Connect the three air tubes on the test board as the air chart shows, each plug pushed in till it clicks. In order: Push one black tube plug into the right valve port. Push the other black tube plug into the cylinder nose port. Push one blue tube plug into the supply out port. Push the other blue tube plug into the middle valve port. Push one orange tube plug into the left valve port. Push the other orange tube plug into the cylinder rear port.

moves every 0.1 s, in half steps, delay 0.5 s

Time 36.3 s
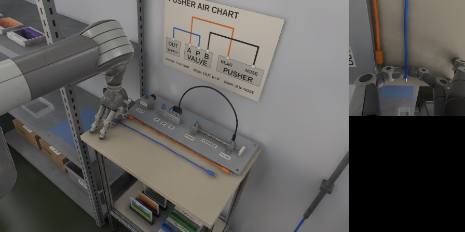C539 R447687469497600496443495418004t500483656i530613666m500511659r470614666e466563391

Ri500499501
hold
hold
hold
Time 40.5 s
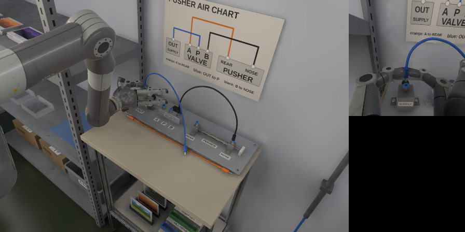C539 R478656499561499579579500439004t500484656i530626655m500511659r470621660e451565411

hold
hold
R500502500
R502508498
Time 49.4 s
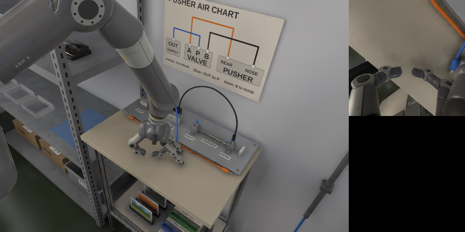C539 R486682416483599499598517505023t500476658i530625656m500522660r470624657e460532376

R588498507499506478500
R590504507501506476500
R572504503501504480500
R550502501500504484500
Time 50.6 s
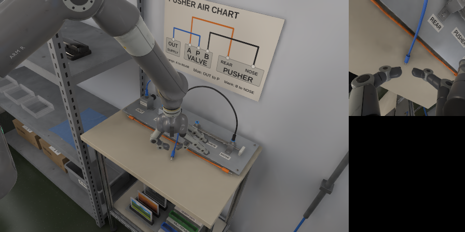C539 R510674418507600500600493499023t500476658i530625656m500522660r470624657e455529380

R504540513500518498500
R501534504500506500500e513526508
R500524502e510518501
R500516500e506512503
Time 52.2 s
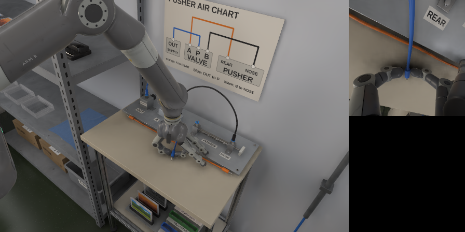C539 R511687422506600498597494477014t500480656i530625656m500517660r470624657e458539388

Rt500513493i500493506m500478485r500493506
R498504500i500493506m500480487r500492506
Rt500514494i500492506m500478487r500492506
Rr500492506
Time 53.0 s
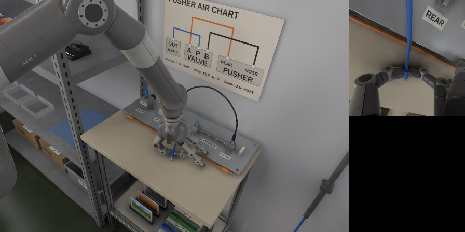C539 R511687422507600499597492477006t500483655i530622659m500512658r470617663e458539389

R496472499502500502500i500492506r500492504
R495456503506502499500i500492505
R492442511517506494500i500492505r500497501
R485438518525510492500i500492505r500496502
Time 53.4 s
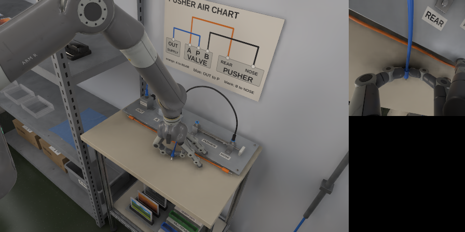C539 R512687422508600499597492477006t500483656i530619662m500513659r470608670e457539389

R480440523532514487500i500492505
R477444531537516483500i500492504
R477450535537518481500
R480456538537518481500
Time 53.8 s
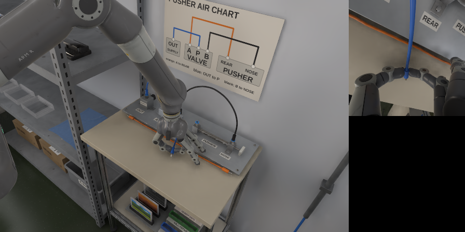C539 R510679423509600502597492475006t500483656i530609669m500513659r470598675e455531384

R484462540537518481500i500496502
R486466540535516481500
R488472543533516481500e498498502
R489476547533518481500e500508516
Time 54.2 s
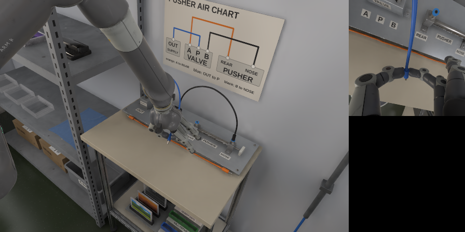C539 R507666430522594525592488463006t500483656i530599674m500513659r470595676e449518375

R491482549531518480500e509518522
R493486549529518480500e514528530
R496490554529518480500e518538541
R495494560529520480500
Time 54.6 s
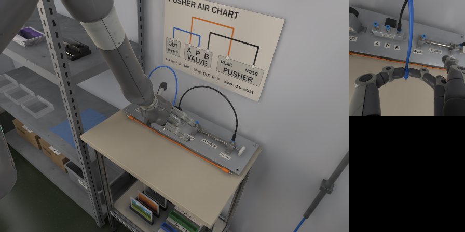C539 R503658439540580544584487447006t500483656i530595676m500513659r470595677e447515371

R499498564529522480500
R500502569529522478500
R504508569528524478500
R506514570525524479500
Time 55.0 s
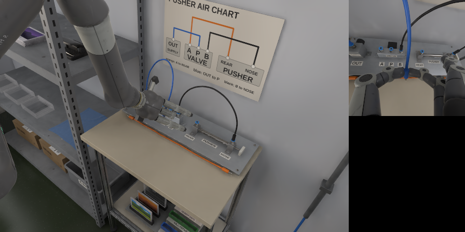C539 R502653450557562554574490434006t500483656i530594677m500513659r470595677e450520378

R512522558518518485500
R517528547514512490500
R522530531509508493500
R523530520
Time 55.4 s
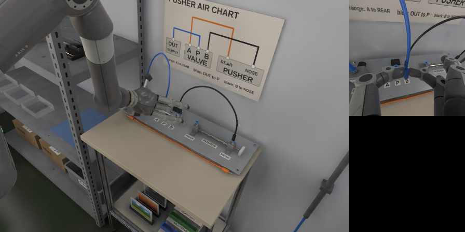C539 R502651462572543555563495422006t500483656i530594677m500513659r470595677e453530387

R516522512
R509514505
R504506503
R502502500
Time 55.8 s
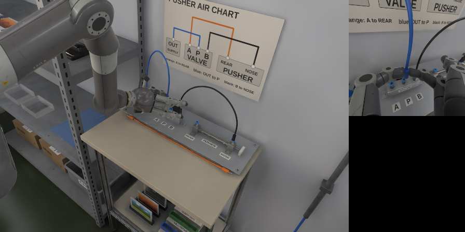C539 R506656476583526549550501414006t500483656i530594677m500513659r470595677e455550401

hold
hold
R502504500
R502510500
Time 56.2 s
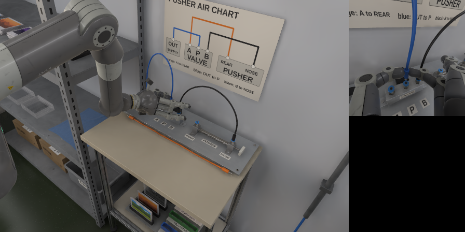C539 R509660478584525548550501413006t500483656i530594677m500513659r470595677e456554402

R502516498
R500516498
R500514500
R500512500
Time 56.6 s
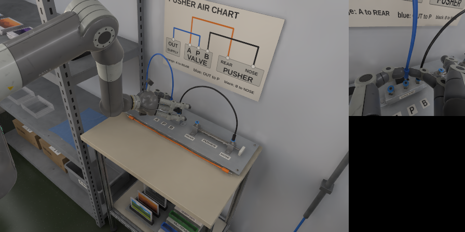C539 R509661478584525548550501413006t500483656i530594677m500513659r470595677e456554402

R500510500
R500508500
hold
hold
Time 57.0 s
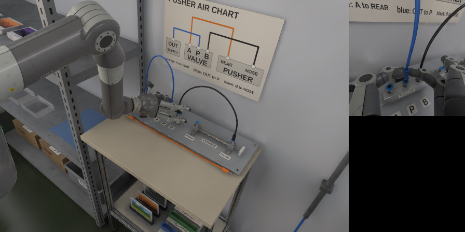C539 R510664478584525548550501413006t500483656i530594677m500513659r470595677e456557403

hold
hold
R500516498
R500526498
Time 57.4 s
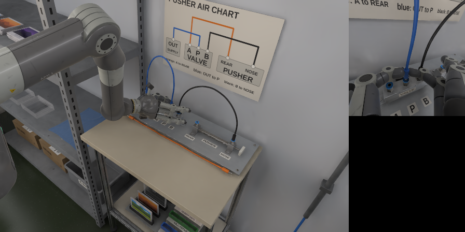C539 R510665478584525548550501413006t500483656i530594677m500513659r470595677e456559403

R502526500
R500526498
R500524498
R500518498
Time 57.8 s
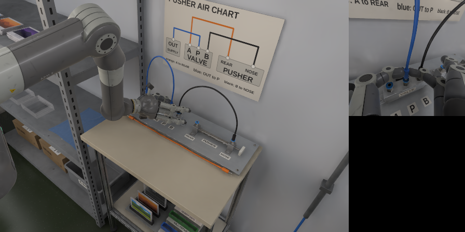C539 R510665478584525548550501413006t500483656i530594677m500513659r470595677e456558403

R500512498
R500504498
R500500498
R500496498
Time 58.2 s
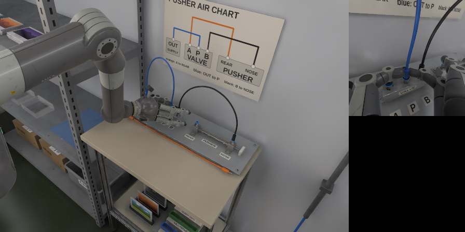C539 R510668478584524549550501413006t500483655i530594677m500512659r470595677e457561404

hold
hold
R502498500t500506497m500487493
Rt500500499m500499500
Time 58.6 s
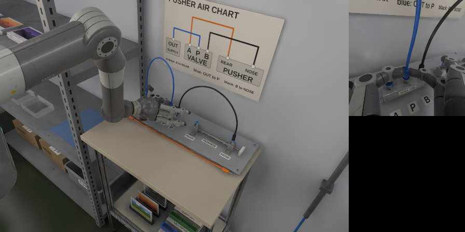C539 R510668478584525548550501413006t500483656i530594677m500512659r470595677e457561404

Rt500498500m500501500
R502500500t500498500m500502500
Rt500497500m500503499
Rt500494501i500509496m500507500r500509496
Rt500493502i500517491m500507500r500517491
Rt500496502i500517490r500517490
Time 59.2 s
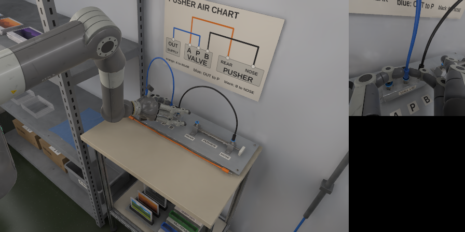C539 R509667478584525548550501413009t500482656i530594677m500514660r470595677e457560404

R498500500t500500501i500514490m500502500r500513491
R491498495i500513490r500511492
R483494491i500512491r500511491
R472488484500502502500r500508493
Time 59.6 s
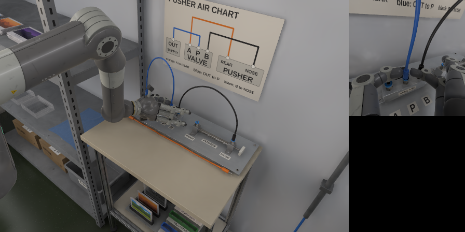C539 R510667478584525548550501413018t500478656i530599675m500518660r470600674e457561404

R459484478499504504500r500504496
R449478476499508510500i500501499r500505496
R443472477499516518500r500503497
R442470479500524526500r500504496
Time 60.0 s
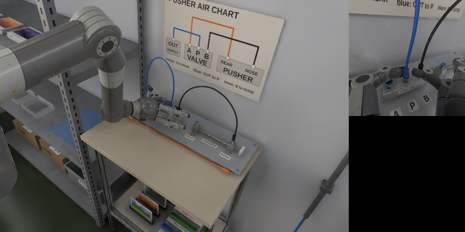C539 R508667477584525548550501413022t500476657i530620661m500522660r470620661e457560403

R442470481501528535500r500502498
R443470486500530538500
R445474490500530540500
R448480494500530540500e487454476
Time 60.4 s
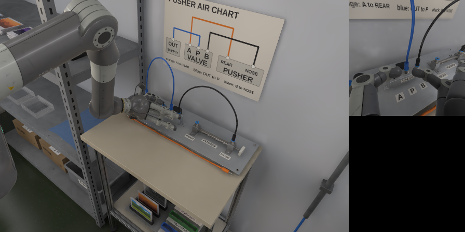C539 R497662472584532543544504410022t500476658i530624658m500522660r470623659e454551402

R452486497500530540500e494466475
R458492500502530541500e499476478
R459498504502530541500e507488481
R460504510502528543500
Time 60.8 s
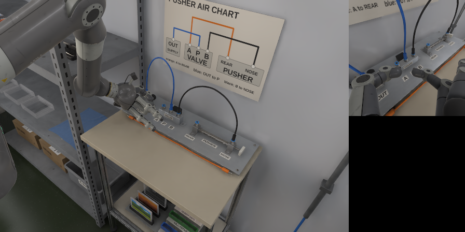C539 R486657468581551528524513404022t500476658i530624657m500522660r470625657e450540400

R464510513502528543500
R467516517502528543500
R469520520502528543500
R474528523502528543500
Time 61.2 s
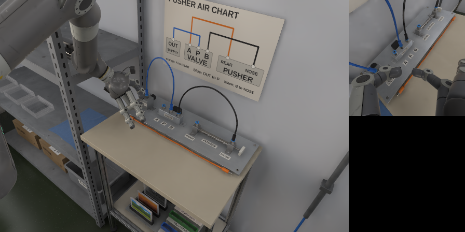C539 R476655467567574512497518402022t500476658i530624657m500522660r470625656e448532395

R478534525504528541500
R482540528504526541500e541568498
R484544528502524539500e538574500
R489544521502520531500e528566502
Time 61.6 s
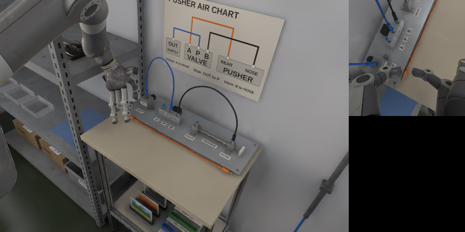C539 R466659470538592500468513406022t500476658i530624657m500522660r470625656e453536392

R492538515503514521500e520552501
R495526509502508512500
R499516504
R500510502
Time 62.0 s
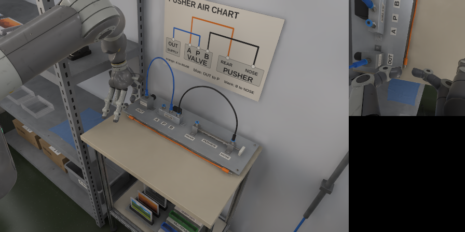C539 R461666475512599497449503414022t500476658i530624657m500522660r470625656e459545392

hold
hold
hold
R505508497
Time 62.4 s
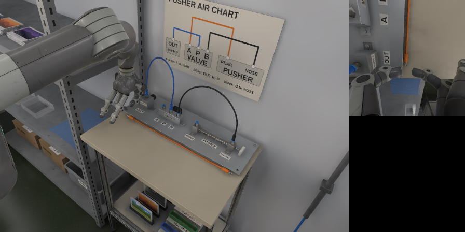C539 R459674478498600497441496419022t500476658i530624657m500522660r470625656e463557393

R509518493
R516532488
R518540486
R512536490
R503528492
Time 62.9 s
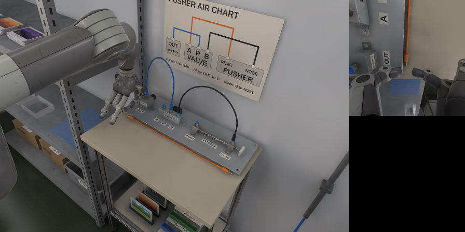C539 R459674478498600497442497419022t500476658i530624657m500522660r470625656e463558393

R496518489500496500500
R490510484500490500500
R485508476500486500500
R482510471500482502500t500499502
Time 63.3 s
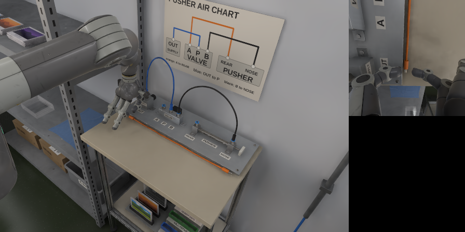C539 R463682476498600497442496419022t500476658i530624657m500522660r470625656e465562393

R480512469500482502500
R484510469498484500500
R488510472498484502500t500499502
R487512476498486502500
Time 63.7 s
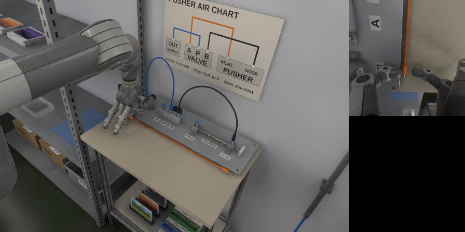C539 R462684473499600497446497416022t500477656i530624657m500522660r470625656e466562391

R492514483498492502500
R495508491498496502500
hold
hold
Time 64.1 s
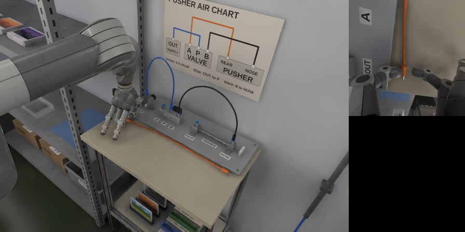C539 R459685468499600498455498410023t500476658i530624657m500522660r470625656e467560388

Rt500500501
hold
Rt500504500m500496500e504510499
R501506494498498500500t500505500
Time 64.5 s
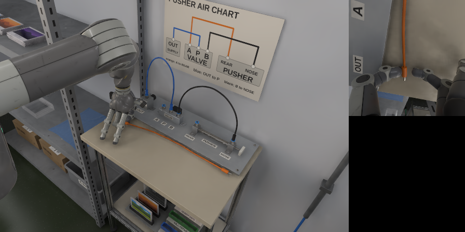C539 R457687464499600498462498408023t500476658i530624657m500522660r470625656e469560386

R503506494498496500500m500495500
Rm500495500
Rt500502501m500495500
Rt500502501m500495500
Rt500503501m500495500
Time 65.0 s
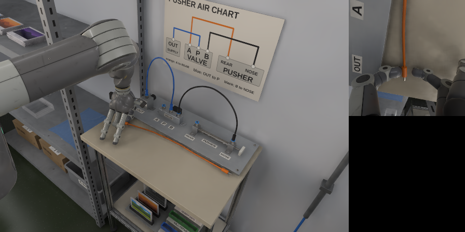C539 R457687464499600498462497407019t500477657i530624657m500520660r470625656e469561385

Rt500501499m500496498r500499501
Rt500506496i500495504m500488492r500494505
Rt500511493i500493506m500480486r500493506
Rt500513493i500492506m500478486r500493506
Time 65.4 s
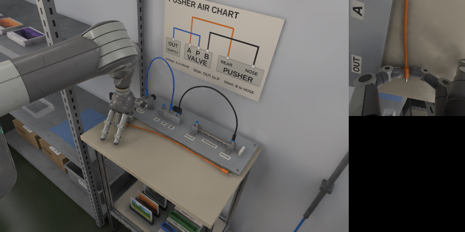C539 R457687464499600497464497407011t500481657i530624657m500515660r470625656e469561385

Rt500514494i500492506m500478487r500492506
Ri500492506r500492506
Rt500514493i500492505r500492506
Ri500492505m500478486r500492505
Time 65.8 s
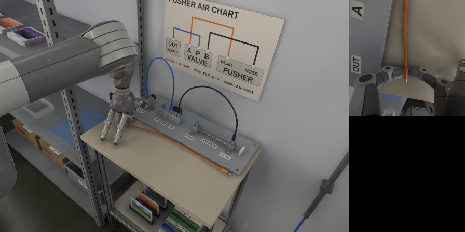C539 R457687464499600497464497407007t500482656i530623658m500512659r470623658e469561385

R500502500i500492505r500492505
R500496502i500492505r500492505
R500488502i500492505r500492505
R502472502503498496500i500492505r500492505
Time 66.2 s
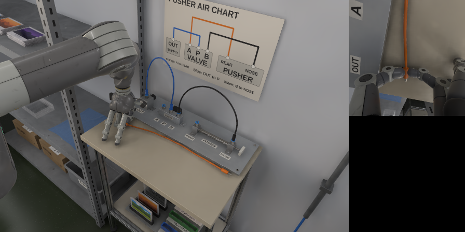C539 R457687464499600497464497407004t500483656i530616664m500511659r470616664e469561386

R502458500503496492500i500492505r500492505
R506446499502492484500i500492504r500492505
R508442497501486476500i500492504r500493504e476438500
R512442500503482466500e465432507
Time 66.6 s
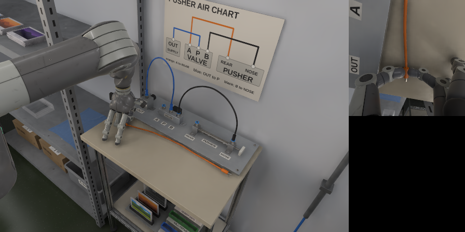C539 R457686463499600496464495407004t500484656i530609668m500511659r470610668e469560386

R516444500504478458500e456430514
R520448501504476456500
R524454501505476454500
R528458504505478454500
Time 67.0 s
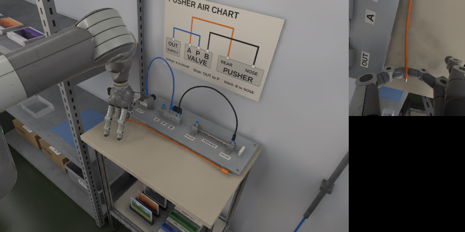C539 R459676463508600498468500405004t500484656i530599674m500511659r470600674e465549385

R529462506505478454500
R531468509505478454500e470486528
R534474513505478452500e477502533
R540480516505480452500e480514540
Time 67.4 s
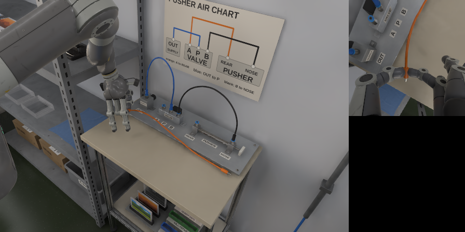C539 R462666463533594504484510402004t500484656i530596676m500511659r470597676e458538387

R540484520505482452500e483526544
R541490524507482451500e487540551
R543496526508484449500e490556555
R544500529508486449500
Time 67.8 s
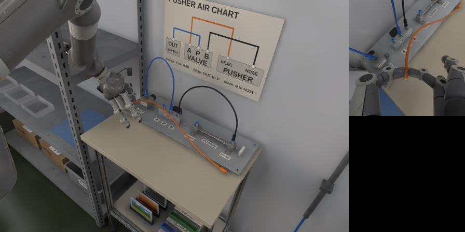C539 R470656466564574518509516402004t500484656i530596676m500511659r470597676e449531393

R544506531507486451500
R544512531507488453500
R546516529506490456500
R543522526505492466500
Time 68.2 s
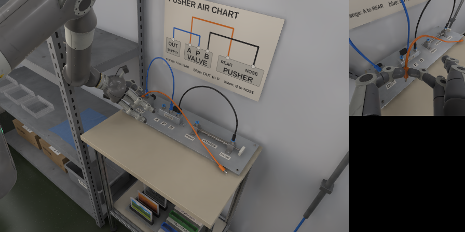C539 R479652470581551530526514405004t500484656i530596676m500511659r470597676e446535400

R540528520503494476500
R532530515504496486500
R529528512
R521522507
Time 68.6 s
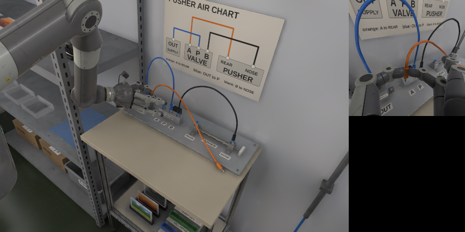C539 R490653478590514541541506409004t500484656i530596676m500511659r470597676e444555413

R512514504
hold
R502502500
hold
